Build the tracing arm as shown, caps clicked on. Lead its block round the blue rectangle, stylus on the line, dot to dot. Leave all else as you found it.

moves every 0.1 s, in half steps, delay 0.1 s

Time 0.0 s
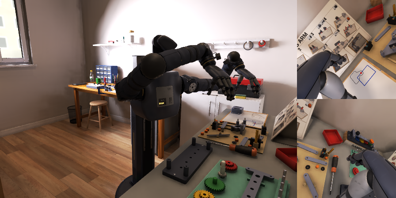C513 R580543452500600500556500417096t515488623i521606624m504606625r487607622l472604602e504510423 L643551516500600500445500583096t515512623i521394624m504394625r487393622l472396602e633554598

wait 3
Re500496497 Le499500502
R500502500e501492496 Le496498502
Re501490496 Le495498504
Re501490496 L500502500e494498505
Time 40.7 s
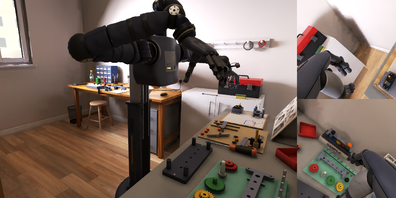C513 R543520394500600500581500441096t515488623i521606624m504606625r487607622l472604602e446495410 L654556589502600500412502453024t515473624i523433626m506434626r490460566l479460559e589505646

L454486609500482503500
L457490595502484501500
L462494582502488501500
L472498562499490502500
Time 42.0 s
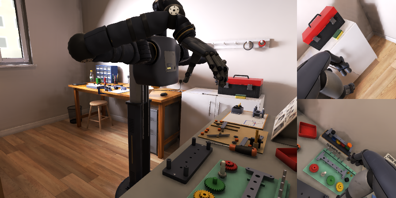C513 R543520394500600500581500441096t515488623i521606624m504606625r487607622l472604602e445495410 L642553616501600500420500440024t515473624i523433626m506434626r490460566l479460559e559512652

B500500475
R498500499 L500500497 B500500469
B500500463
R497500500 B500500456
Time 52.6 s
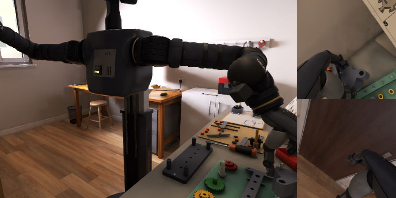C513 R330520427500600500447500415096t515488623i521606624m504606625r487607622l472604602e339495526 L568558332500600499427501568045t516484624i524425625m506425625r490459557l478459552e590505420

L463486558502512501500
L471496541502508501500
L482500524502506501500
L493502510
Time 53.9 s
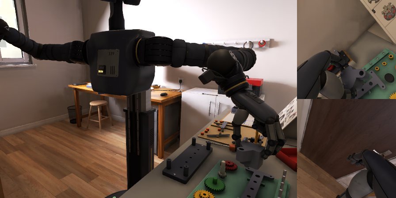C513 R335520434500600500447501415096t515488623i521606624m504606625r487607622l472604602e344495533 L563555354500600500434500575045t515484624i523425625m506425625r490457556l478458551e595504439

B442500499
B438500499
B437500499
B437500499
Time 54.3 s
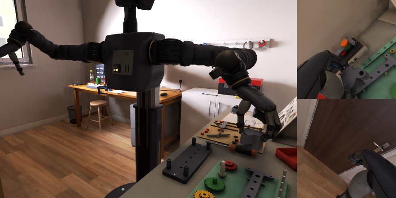C513 R350520460500600500447500415096t515488623i521606624m504606625r487607622l472604602e361495561 L578555378500600500434500575045t515484624i523425625m506425625r490457555l478458551e612504466

B439500499
B445500499
B453500500
B461500500
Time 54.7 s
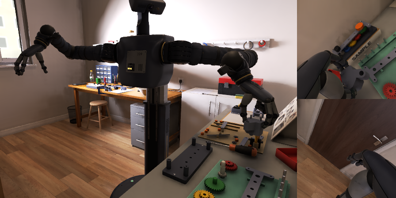C513 R362520480500600500447500415096t515488623i521606624m504606625r487607622l472604602e371495578 L590554398500600499435500576045t515484624i523425625m506425625r490457555l478458551e622504482

B471500500
B483500500
hold
B500500504
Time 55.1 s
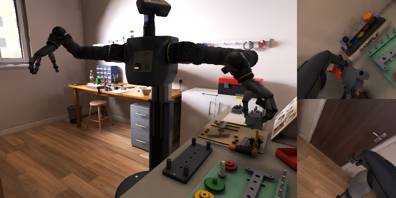C513 R370519492500600500447500415096t515488623i521606624m504606625r487607622l472604602e378495589 L598554409500600499435500576045t515484624i523425625m506425625r490457555l478458551e629504493

B501500511
B500500519
B500500526
R503498502 L505498504 B500500533
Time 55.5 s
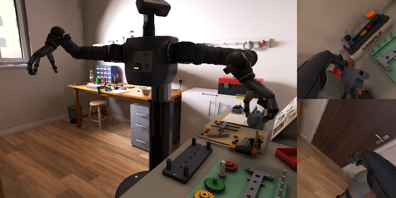C513 R371520485500600500450500413096t515488623i521606624m504606625r487607622l472604602e376495582 L602555412500600500432500573045t515484624i523425625m506425625r490457555l478458551e631504500

B500500539
B500500545
R500500497 L500500500 B500500551
B500500556
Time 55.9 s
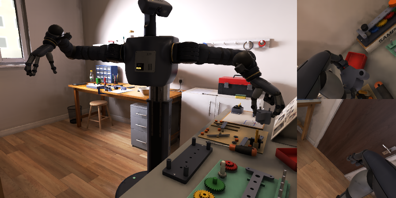C513 R377520471500600500460500408096t515488623i521606624m504606625r487607622l472604602e372495569 L615554423500600500424500565045t515484624i523425625m506425625r490457555l478458551e634504512

B500500561
L502500501500498500500 B500500566
R501500498 B500500570
B500500573
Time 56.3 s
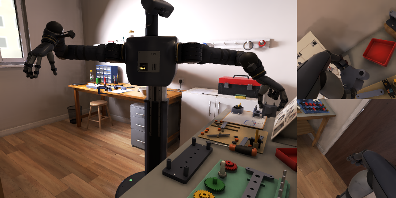C513 R392520448500600500478500403096t515488623i521606624m504606625r487607622l472604602e368495543 L634554445500600500413500549045t515484624i523425625m506425625r490457555l478458551e636504536

B500500576
B500500579
L500500503 B500500581
B500500582
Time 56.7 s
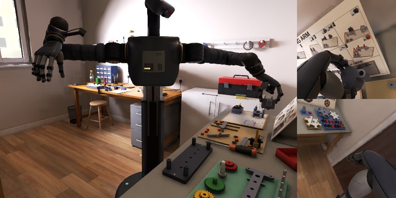C513 R416520423500600500501500400096t515488623i521606624m504606625r487607622l472604602e370495510 L652554477500600500404500528045t515484624i523425625m506425625r490457555l478458551e633504565

R500500500 B500500583
B500500583
B500500582
B500500581
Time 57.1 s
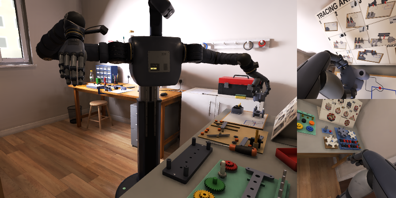C513 R452520401500600500529500404096t515488623i521606624m504606625r487607622l472604602e385495468 L663554520500600500400500499045t515484624i523425625m506425625r490457555l478458551e617504603

B500500580
B500500578
B500500574
B500500570
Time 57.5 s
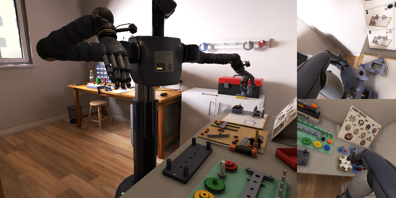C513 R486520391500600500551500414096t515488623i521606624m504606625r487607622l472604602e405495441 L662555558500600500403500475045t515484624i523425625m506425625r490457555l478458551e598504627

B500500567
B500500563
L501498498 B500500557
R497500500 B500500551
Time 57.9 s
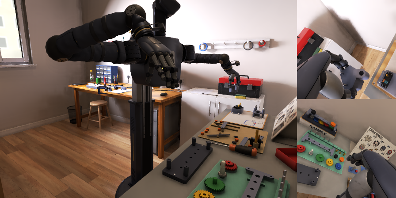C513 R515520390500600500568500426096t515488623i521606624m504606625r487607622l472604602e425495422 L654554588500600500410500456045t515484624i523425625m506425625r490457555l478458551e579504643

B500500546
L498500499 B500500540
B500500534
B500500527
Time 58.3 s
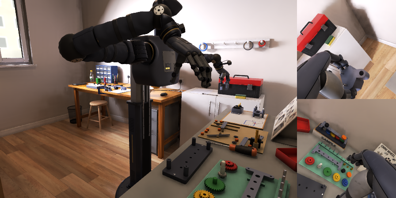C513 R535520392500600500577500436096t515488623i521606624m504606625r487607622l472604602e440495413 L646554607500600500417500444045t515484624i523425625m506425625r490457555l478458551e565504651

R498500499 L501500498 B500500520
B500500513
B500500507
R497500500
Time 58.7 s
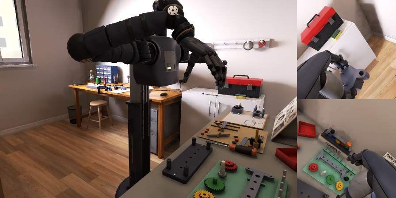C513 R543520394500600500580500441096t515488623i521606624m504606625r487607622l472604602e446495410 L642555615500600500420500440045t515484624i523425625m506425625r490457555l478458551e560504653

hold
L500498500500502500500
hold
L500500500
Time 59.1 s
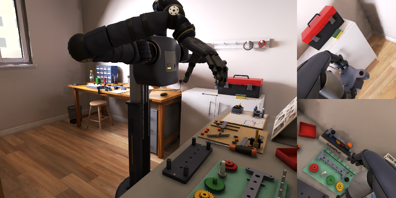C513 R543520394500600500581500441096t515488623i521606624m504606625r487607622l472604602e446495410 L642554615500600500420500440045t515484624i523425625m506425625r490457555l478458551e560504653

hold
hold
L509498472500510500500
L519498442500522500500
L529500409500532500500
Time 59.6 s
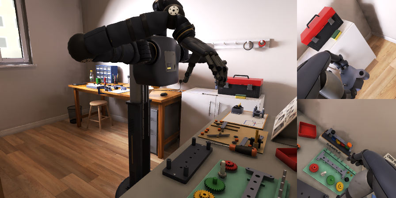C513 R542520394500600500580500441096t515488623i521606624m504606625r487607622l472604602e445495410 L643554613500600500418500443045t515484624i523425625m506425625r490457555l478458551e562504653

L535502386500540500500e596492480
L535510376500544500500e606492470
L532518376500544500500e604492464
L529522376498544499500
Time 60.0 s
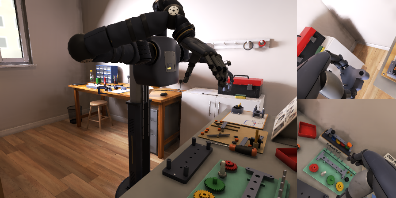C513 R543520394500600500580500441096t515488623i521606624m504606625r487607622l472604602e445495410 L651556586500600500404500473045t515484624i523425625m506425625r490457555l478458551e587502647

L529522376498544499500
L526528374500544500500
L525530373500544500500
L523534374498542499500
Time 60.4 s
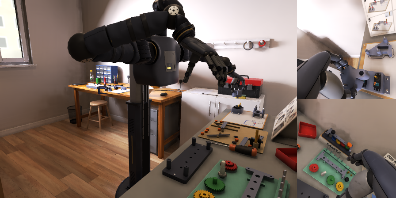C513 R542520394500600500580500441096t515488623i521606624m504606625r487607622l472604602e445495410 L657561562500600501400500502045t515484624i523425625m506425625r490457555l478458551e605499638

L519538376498542499500
L514540377498542499500
L511540377498542499500e565500409
L512538383498540499500
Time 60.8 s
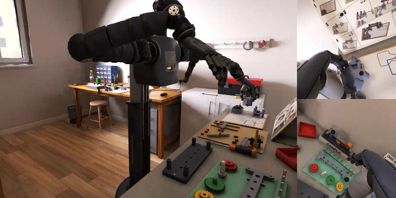C513 R543520394500600500580500441096t515488623i521606624m504606625r487607622l472604602e445495410 L661571531500600501407500538045t515484624i523425625m506425625r490457555l478458551e627498613

L513536394498536499500
L509538423497526500500
L507538452497516500500
L504534478498508499500
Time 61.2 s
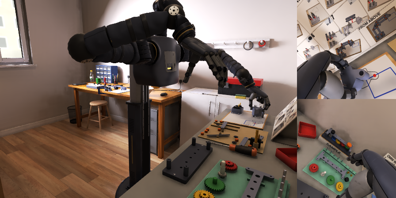C513 R543520393500600500580500441096t515488623i521606624m504606625r487607622l472604602e445495410 L664579510500600500419500559045t515484624i523425625m506425625r490457555l478458551e634501598

L504526495
L502514501
hold
hold
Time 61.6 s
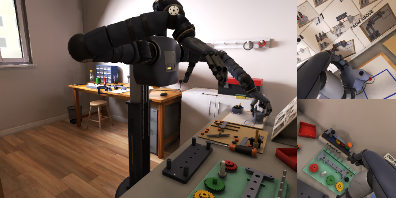C513 R543520394500600500580500441096t515488623i521606624m504606625r487607622l472604602e445495410 L664584509500600500420500561045t515484624i523425625m506425625r490457555l478458551e634503597

hold
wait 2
L498498503497502500500
L496500505496504502500
L499502504
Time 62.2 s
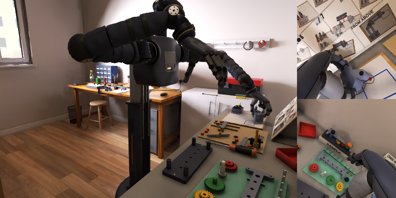C513 R543520394500600500580500441096t515488623i521606624m504606625r487607622l472604602e445495410 L664584509500600499421501561045t515484624i523425625m506425625r490457555l478458551e634503598

L502504501
hold
hold
hold
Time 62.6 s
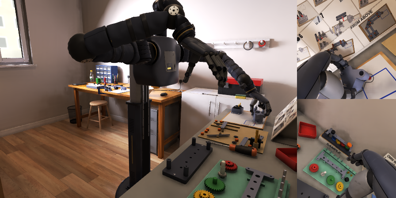C513 R543520394500600500580500441096t515488623i521606624m504606625r487607622l472604602e445495410 L664585509499600498421501562045t515484624i523425625m506425625r490457555l478458551e634503598

hold
L499498502
L497496500500500497500
L498500499
L500504500
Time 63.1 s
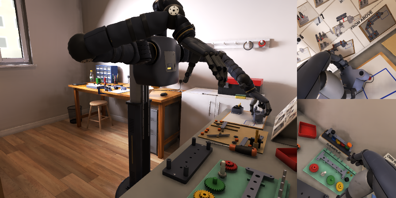C513 R543520394500600500580500441096t515488623i521606624m504606625r487607622l472604602e445495410 L664584509501600498421502562045t515484624i523425625m506425625r490457555l478458551e634503598

hold
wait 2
L500498500
L499496502
L499496502503500500500
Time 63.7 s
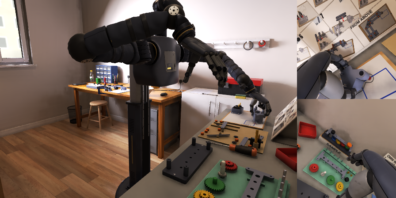C513 R543520394500600500580500441096t515488623i521606624m504606625r487607622l472604602e445495410 L664585509501600498421502562045t515484624i523425625m506425625r490457555l478458551e634503598

L499500502504498498500
hold
L498504499
hold
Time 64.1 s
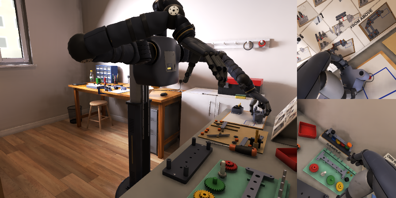C513 R543520394500600500580500441096t515488623i521606624m504606625r487607622l472604602e445495410 L664585509502600500421501561045t515484624i523425625m506425625r490457555l478458551e634503598

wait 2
L499500502t500490499i500504500m500505499
Lt501500500i500501500m500501500
Lt500502500i500498500m500498500
L500498500t500503500i500497500m500497500
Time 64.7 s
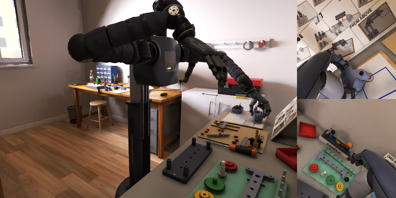C513 R543520394500600500580500441096t515488623i521606624m504606625r487607622l472604602e445495410 L663585509502600500421501561047t516486624i524424626m506424626r490457555l478458551e634503598

Lt500503500i500496500m500496500
Lt500507500i500492500m500492500r500501502l500501501
L498496499t500505500r500502506l501503503e501492498
L498488499t500503500r500501504l500501504e501488498
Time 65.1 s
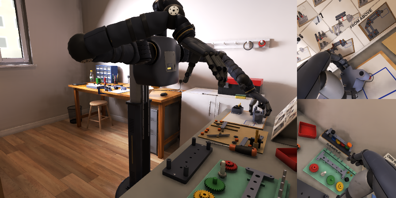C513 R543520394500600500580500441096t515488623i521606624m504606625r487607622l472604602e445495410 L663585509502600500421501561058t516491624i524418626m506418626r490458556l478459551e634503598

L500476500r500502504l500501503
L497466498r500501505l501501506
L484462478501500498500t500499500
L469464451502500497500r500499503
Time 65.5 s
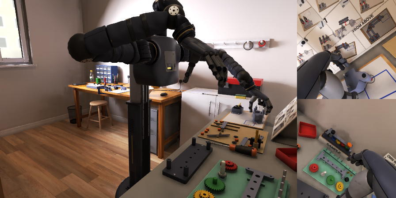C513 R543520394500600500580500441096t515488623i521606624m504606625r487607622l472604602e445495410 L663579509502600500421502561062t515492624i524415625m506415626r490460563l478461557e634500598

L453470423505500496500r500500502e520488425
L440472404508500493500r500500501e521486400
L432478398508500493500r500500501e515496385
L428486397508500493500e507498376
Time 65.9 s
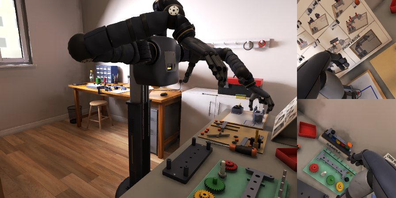C513 R543520394500600500580500441096t515488623i521606624m504606625r487607622l472604602e445495410 L652572491506600504421502561062t515492624i524415625m506415626r490460566l479461559e638498584

L428492397508500493500e496504371
L432496395508500493500e484506369
L434504396506502492500e473510374
L436510400506502492500e463512378
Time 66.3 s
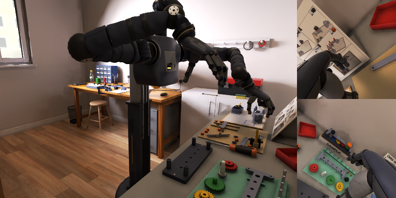C513 R543520394500600500580500441096t515488623i521606624m504606625r487607622l472604602e445495410 L637571468511599510421502561062t515492624i524415625m506415626r490460566l479461560e637499556

L438516400506500495500e451514379
L443520401506500495500e441520384
L449522413505500494500e441524406
L454518429502500494500e444522425
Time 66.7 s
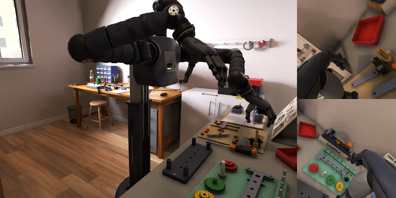C513 R543520393500600500580500441096t515488623i521606624m504606625r487607622l472604602e445494410 L623575444515598516421502562062t515492624i524415625m506415626r490460566l479461560e624503524

L462514451501500496500
L474508468502502497500
L488504483e484514485
hold
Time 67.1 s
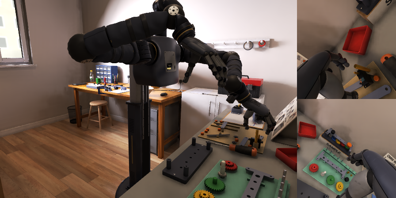C513 R542520394500600500580500441096t515488623i521606624m504606625r487607622l472604602e445495410 L617577436518597518422503562062t515492624i524415625m506415626r490460566l479461560e617506516

hold
hold
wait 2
Lt500501500i500499500m500501500
Lt499505501i498493501m499512496
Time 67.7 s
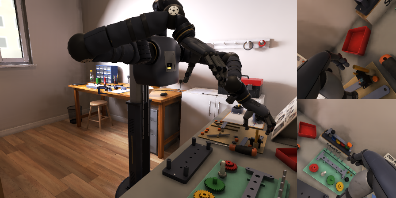C513 R542520394500600500580500441096t515488623i521606624m504606625r487607622l472604602e445495410 L617578436518597517422503562062t515492624i524415625m506415626r490460566l479461560e616507515

Lt499512500i495486500m499531481
Lt500517499i494485499m500537462
Lt500515498i493487497m501528458
Li496492498
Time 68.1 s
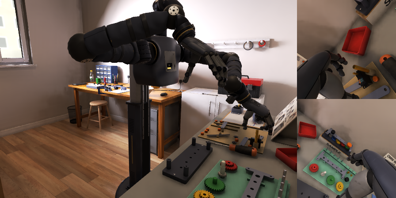C513 R543520394500600500580500441096t515488623i521606624m504606625r487607622l472604602e445495410 L617578436518597517422503562065t515505624i518400625m505450598r490460566l479461560e616507515

hold
Lt500502500m500501494
Lm500500495
hold
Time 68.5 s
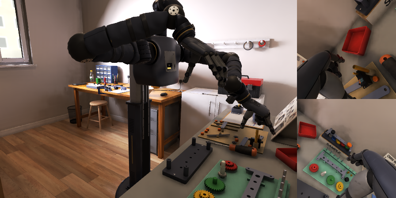C513 R543520394500600500580500441096t515488623i521606624m504606625r487607622l472604602e445495410 L617578436518597517422503562072t515512623i515394624m506456578r490460566l479461560e616507515

Lt500488502i499508502
L500502500t500486502i499512502e500512503
L502504501t500486501i500511501e502516507
L502504501i500512495e501518506
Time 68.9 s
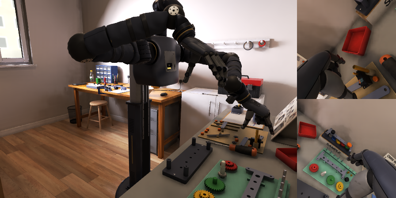C513 R542520394500600500580500441096t515488623i521606624m504606625r487607622l472604602e445495410 L617578435518597517422503562058t515503625i515404626m506456574r490460566l479461560e617509516

L503512500i500510491e498526503
L504530498498498499500i501513483e494540505
L505540496t500501497i501510486e489548504
L502542497t501496494i501503493e488550509
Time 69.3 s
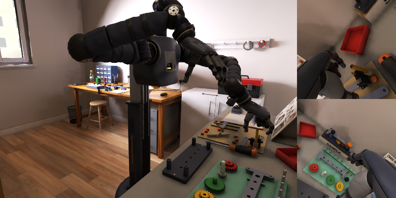C513 R542520394500600500580500441096t515488623i521606624m504606625r487607622l472604602e445495410 L618581435518597517421504562044t515496625i515417616m506456574r490460566l479461560e616514517

L503536500t501490487i500502498e490542507
L502524501t501489483e492530504
L502514501t500492489i500500499e495520504
L500508500t499500503i501504498m500500499r500500499l500499499e495516504
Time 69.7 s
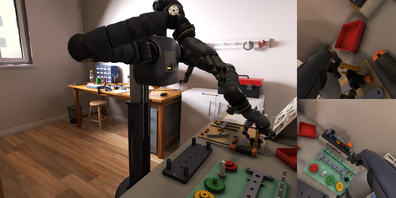C513 R543520394500600500580500441096t515488623i521606624m504606625r487607622l472604602e445495410 L618589435518597517421504562031t516485610i516423608m506456574r490460566l479461560e613524518

L500504500t499502501i500500499m500500501r500500501l500499500e496512502
Lt500499498i500502499m500501500r500499500
Lt501492494i501504499m500500498r500500498l500500499
Lt501489496i501509498m500500497r500500497l500500497
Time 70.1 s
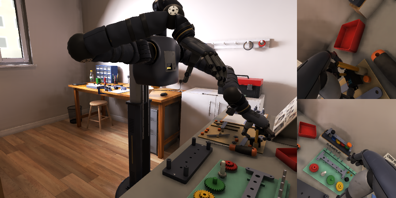C513 R542520394500600500580500441096t515488623i521606624m504606625r487607622l472604602e445495410 L618590435518597517421504562029t515484609i516424607m506457574r490459566l479460559e613526518

Lt501490497m500500497r500500497l501500497
Lt500502499i499499501m500500502r500500502l500500502
Lt500499499i500502501m500500502r500500502l500500502
Lt500494498i501506498m500500499r500500499l500500499
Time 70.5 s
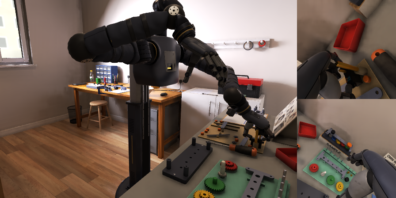C513 R542520394500600500580500441096t515488623i521606624m504606625r487607622l472604602e445495410 L618590435518597517421504562022t516480607i517428607m506457572r490460564l479461558e613526518

Lt501490498i502510497m500500497
Lr500500497
Lt501489497i501511497m500500497r500500497l501499498
Lt501488497m500500497l501499498
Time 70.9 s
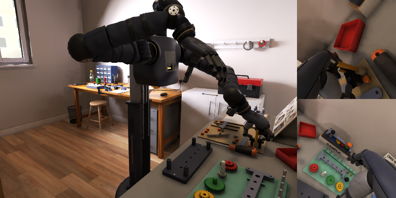C513 R543520394500600500580500441096t515488623i521606624m504606625r487607622l472604602e445495410 L618590435518597517421504562021t516479607i517429607m506457570r490460562l479460556e613526518

Li502511496m500500497r500500497l501499498
Lm500500497r500500497l500500498
hold
Lm500500497r500499497l500500498
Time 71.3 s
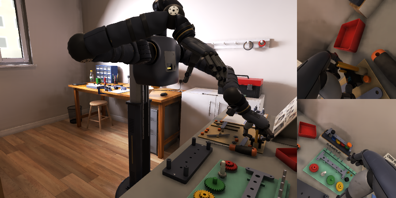C513 R542520394500600500580500441096t515488623i521606624m504606625r487607622l472604602e445495410 L618590435518597517421504562021t516479607i517429607m506456567r490460559l479459554e613526518

L500496500
L500486500
L505466504499502502500m500499498r499499499l500499499e510502510
L509446512499506502500e523496523
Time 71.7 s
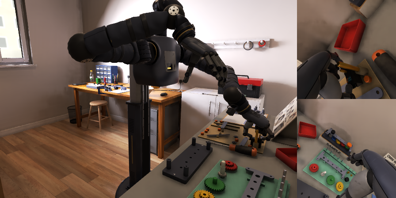C513 R543520394500600500580500441096t515488623i521606624m504606625r487607622l472604602e445495410 L618588435518597517422504562021t516479607i518429607m506456564r490459557l479459552e614526519

L525446537500516503500
L548458572499532504500r500498499
L563470599500544507500
L570472609500548510500e575470651
